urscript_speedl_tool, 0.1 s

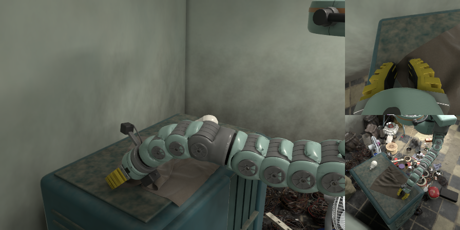R -133 408 675, -63 67 39, 52 0 85, 26. Camera 427, 0 34 94, 100 0 0

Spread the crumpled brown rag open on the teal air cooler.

speedl(in_tool([-0.001, -0.004, -0.001, -0.01, -0.05, -0.03]), a=5)
rq_move(209)
